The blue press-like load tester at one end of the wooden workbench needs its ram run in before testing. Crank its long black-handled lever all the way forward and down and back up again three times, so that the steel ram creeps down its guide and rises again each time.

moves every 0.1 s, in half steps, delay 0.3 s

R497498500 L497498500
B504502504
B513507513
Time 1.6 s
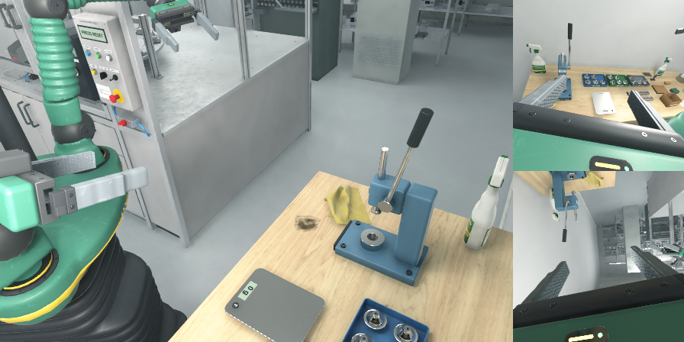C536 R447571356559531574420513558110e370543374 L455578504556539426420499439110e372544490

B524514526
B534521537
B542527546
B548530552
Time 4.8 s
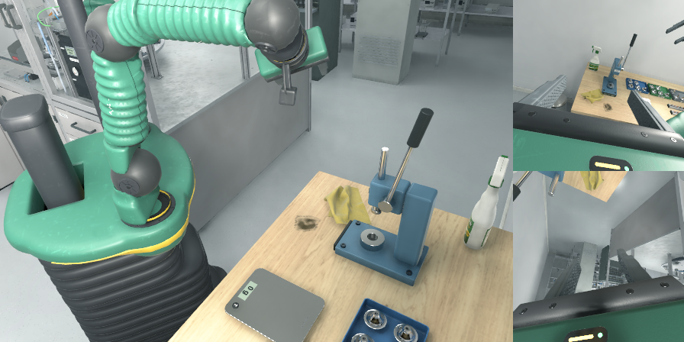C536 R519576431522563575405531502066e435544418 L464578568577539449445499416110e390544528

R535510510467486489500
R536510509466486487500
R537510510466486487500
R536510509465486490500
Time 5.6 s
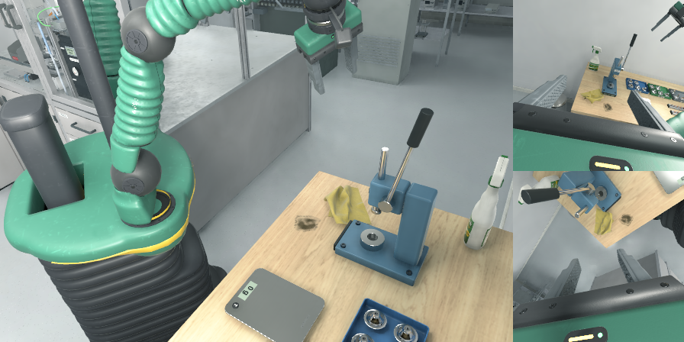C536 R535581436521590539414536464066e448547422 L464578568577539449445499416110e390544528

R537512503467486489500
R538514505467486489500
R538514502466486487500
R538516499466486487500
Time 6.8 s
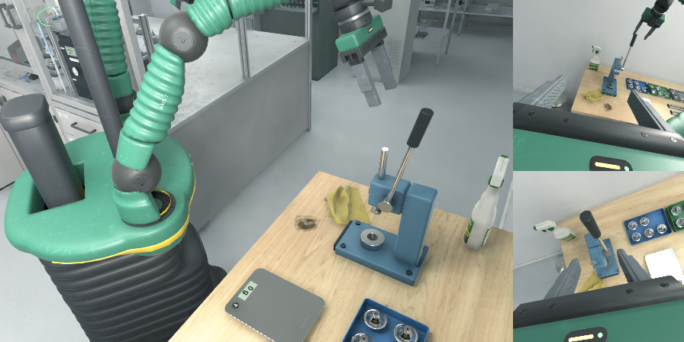C536 R561593437539589478438507422066e460554437 L464578568577539449445499416110e390544527

R502502493495498497500
hold
hold
hold
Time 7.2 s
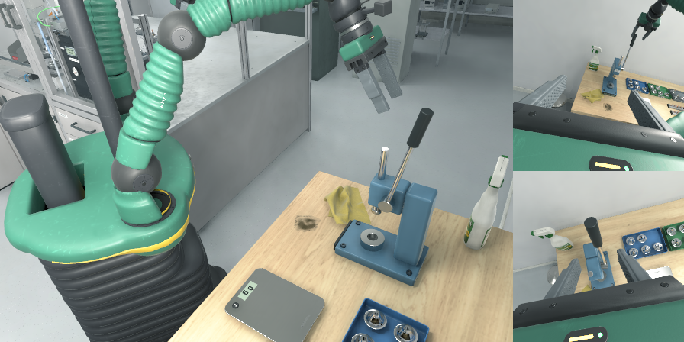C536 R564596435544584469443500418066e459554440 L464578568577539449445499416110e390544527

hold
hold
R498496494
R496496493
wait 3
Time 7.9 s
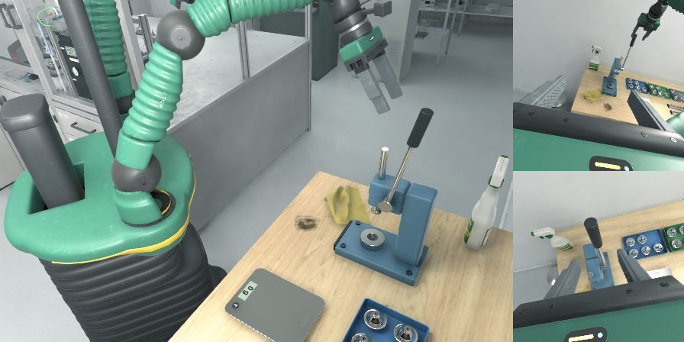C536 R564596435544584469443500418066e458554439 L464578568577539449445499416110e390544527

R517514489500500500479
R539530475
R559546461
R569554455
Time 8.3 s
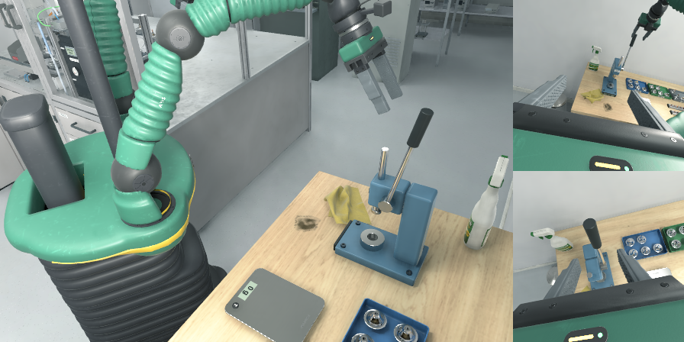C536 R564596434544584469443500418066e458553439 L464578568577539449445499416110e390544527

R565550456
R550540463
R531524474500498497500
R515510487
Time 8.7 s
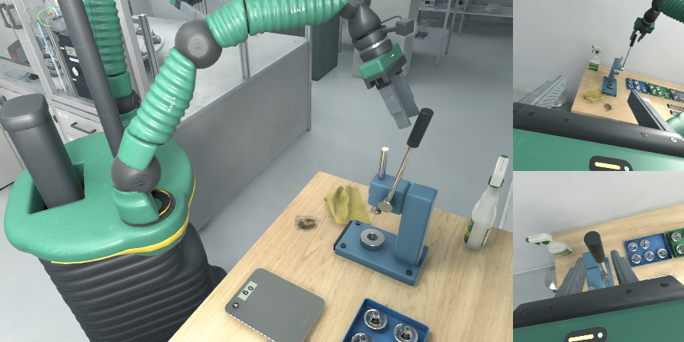C536 R575605428544584469443499418045e468560439 L464578568577539449445499416110e390544527

R503502495
R499498498
hold
R499498498500500500475
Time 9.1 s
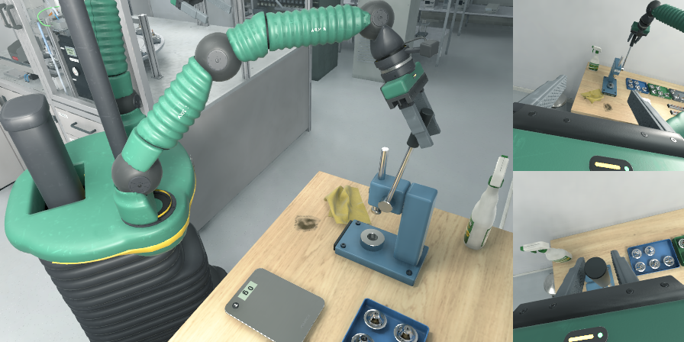C536 R583612422544584469443500418045e475565437 L464578568577539449445499416110e390544527

hold
hold
R496496498
hold
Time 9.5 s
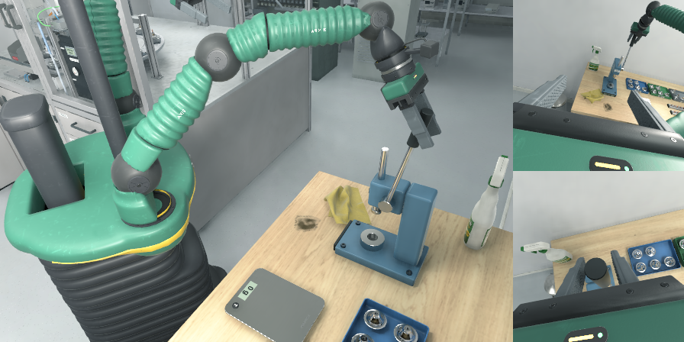C536 R584612422545584469443500418043e475565437 L464578568577539449445499416110e390544527

hold
hold
R497496500500500500490
hold
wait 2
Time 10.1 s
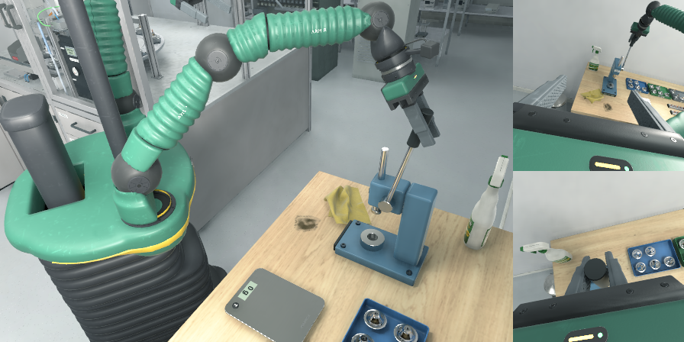C536 R584612422545584469443500418026e475565437 L464578568577539449445499416110e390544527

hold
R497496500500500500505
hold
Re502500487
R493496504
R482494510
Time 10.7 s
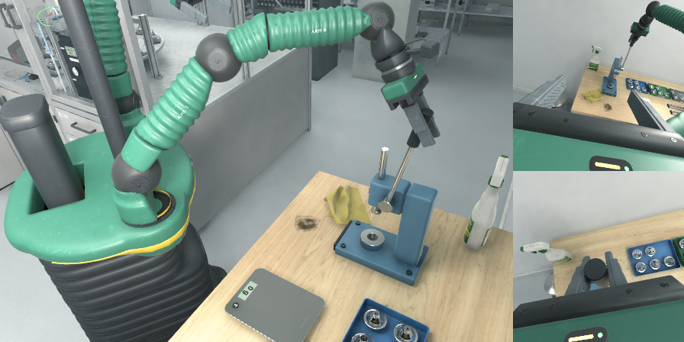C536 R584612422545584469443500418026e475565437 L464578568577539449445499416110e390544527

R464492523
R440492538
R424496549
R413502558503500503500
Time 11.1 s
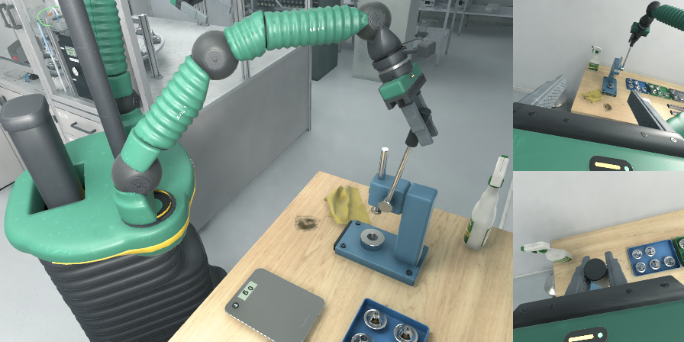C536 R582612423545583469443500418026e474563436 L465578567577539449445499417110e390544527

R407512560
R407522560504500507500
R409532559
R412540556505502506500
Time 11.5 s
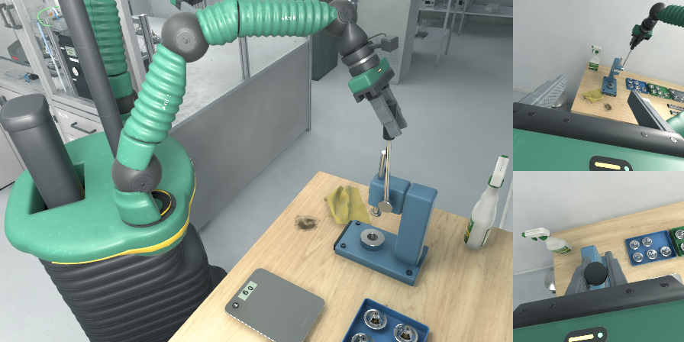C536 R567612433546583468443500418026e460554438 L464578568577539449445499417110e390544527

R410552558
R412562556508502512500
R419568553
R424578549
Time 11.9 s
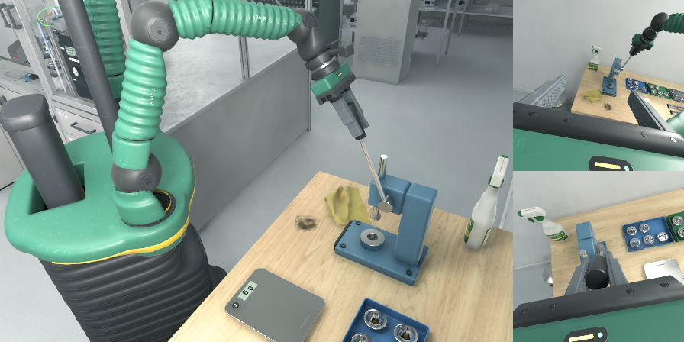C536 R550619445548582467444500417026e447548438 L464578567577539449445499417110e390544528

R428586545
R437592540506502508500
R443598535508500509500
R452602530e523516530
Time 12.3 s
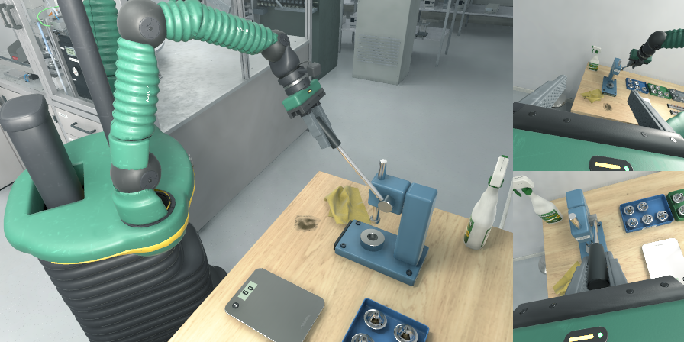C536 R534634456545584469443500418026e442547439 L464578568577539449445499417110e390544528

R461606522
R470608517
R478608511502500506500
R488602505
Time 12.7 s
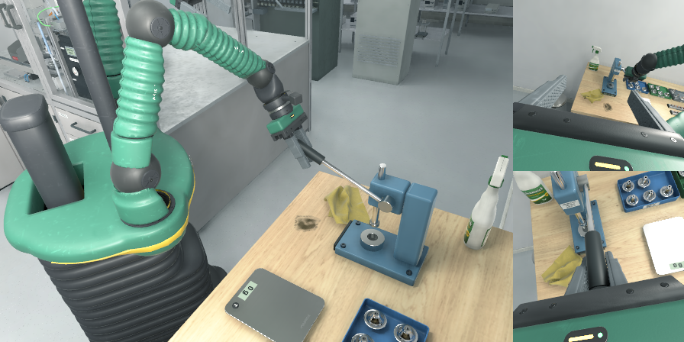C536 R524655463543585470443500418026e444549445 L464578568577539449445499416110e390544528

R494586500e542536538
R500564497e540528519
R502542496504500502500
R502518496
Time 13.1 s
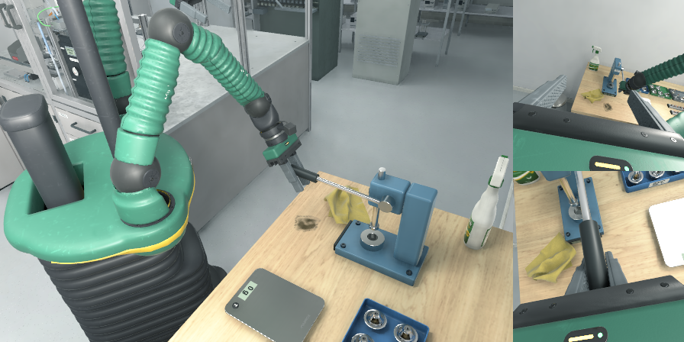C536 R520677465542586470443499418026e450556457 L464578568577539449445499416110e390544528

hold
hold
hold
R500486497
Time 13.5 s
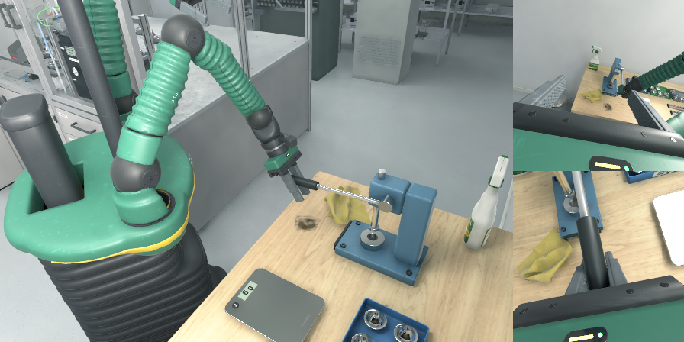C536 R520684465541586471443500418026e455561460 L464578568577539449445499416110e390544527

R499466498
R500436497499500498500
R503414495
R509398489
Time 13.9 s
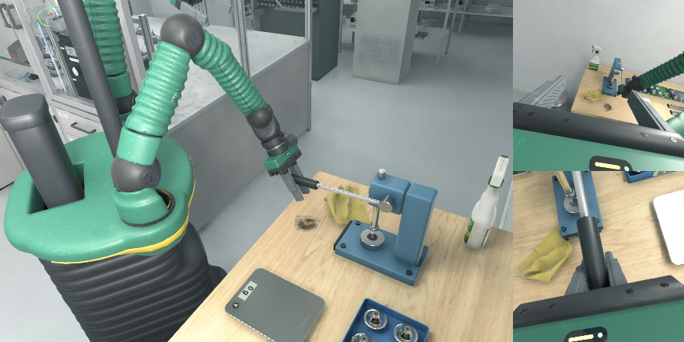C536 R520682465541587472443500418026e455560459 L464578568577539449445499417110e390544527

R517390486
R524388479497500497500
R532390476
R539396469495500497500
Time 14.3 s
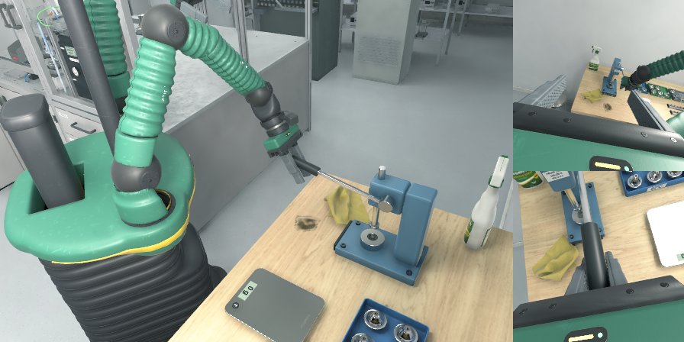C536 R522664465541587472443501418026e449553449 L464578568577539449445499417110e390544527

R547400466
R554404459496500495500
R562410455
R568420450
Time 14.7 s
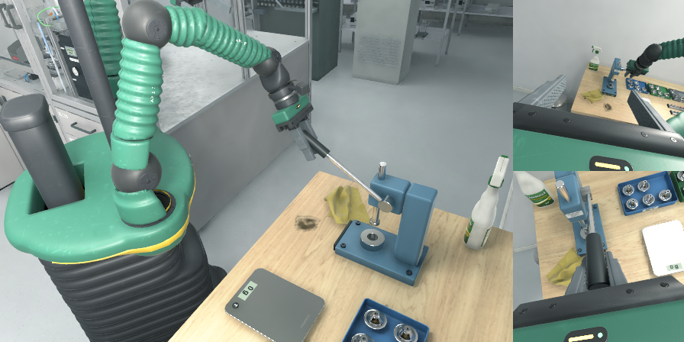C536 R529642459541587472443500418026e443548440 L464578568577539449445499417110e390544528

R574426448496500495500
R578436444
R582444442496502495505
R585454439495500494500
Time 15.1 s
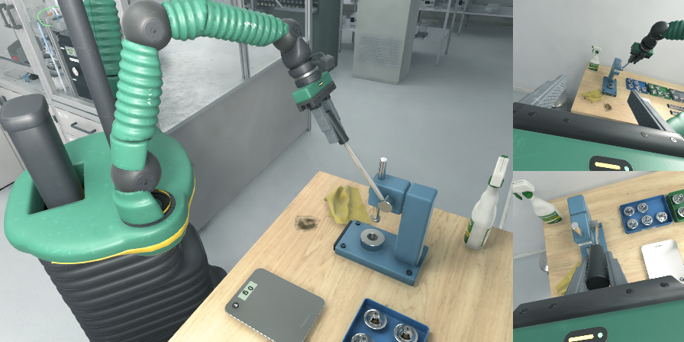C536 R542625450541586471443500418026e444547436 L464578568577539449445499416110e390544528

R587462439492500491500
R586472438
R587480439
R582490442496500495500
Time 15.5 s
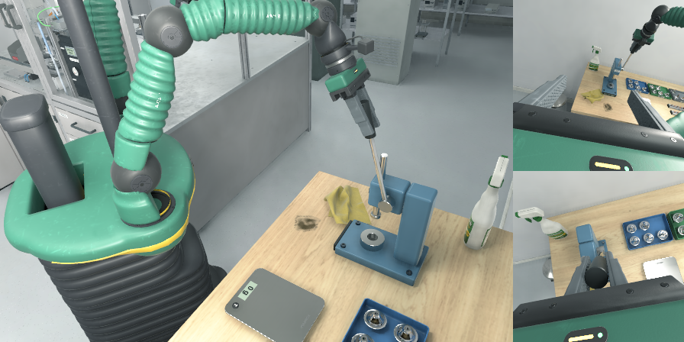C536 R559614438542586471443500418026e454551436 L464578568577539449445499416110e390544528

R570498449496500495500
R551500462
R533500474
R505496493
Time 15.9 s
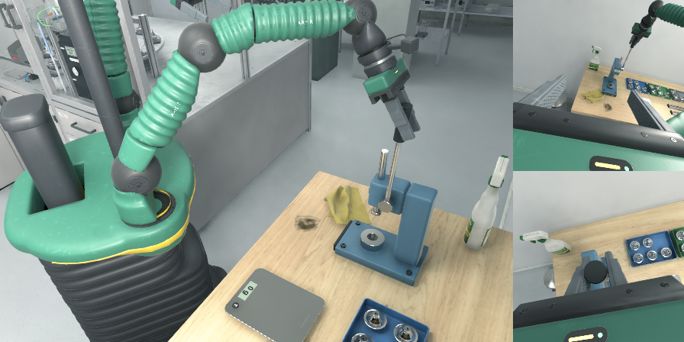C536 R577612426543585470443500418026e468559435 L464578568577539449445499416110e390544527

R478492514
R449490533
R428492548
R414500557503500503500
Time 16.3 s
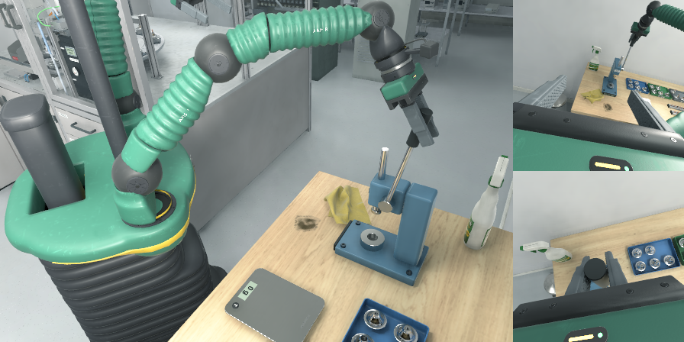C536 R583612422545584469443500418026e475564434 L465578568577539449445499416110e390544527

R407508560
R405518562504502507500
R407528560
R410538558
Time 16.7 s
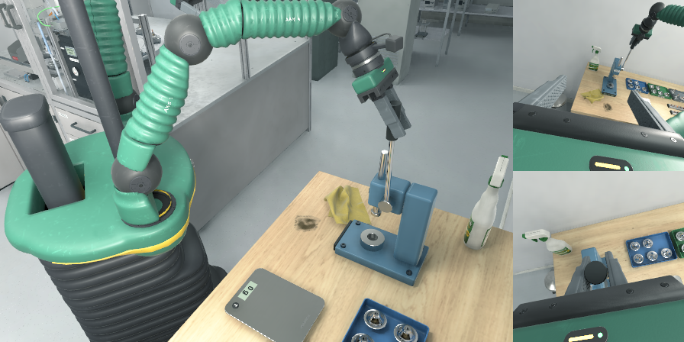C536 R569612432547583468443500418026e462555436 L464578568577539449445499417110e390544527

R411548559506500508500
R414558557
R419566553
R422576550504500507500
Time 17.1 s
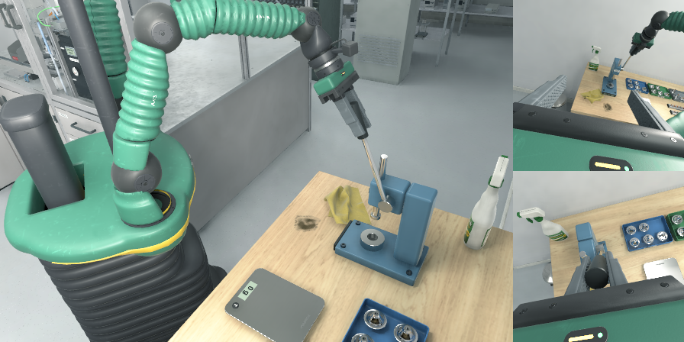C536 R551618444546583468443500418026e449549437 L464578568577539449445499417110e390544528

R430582544
R437590540
R443596535
R454602529502500506500
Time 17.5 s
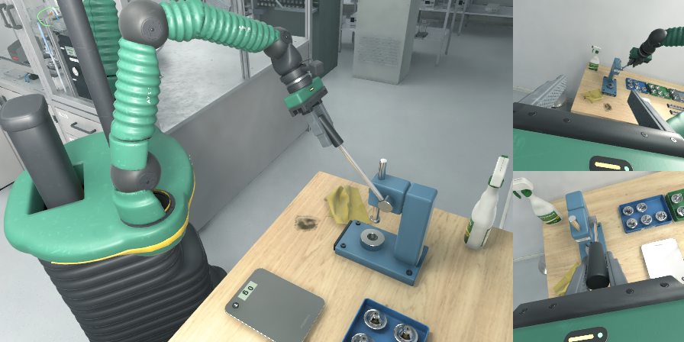C536 R535632455545584470443501418026e443547438 L464578568577539449445499417110e390544528

R461606522e530520535
R472608516
R479610510504500505500
R488604505
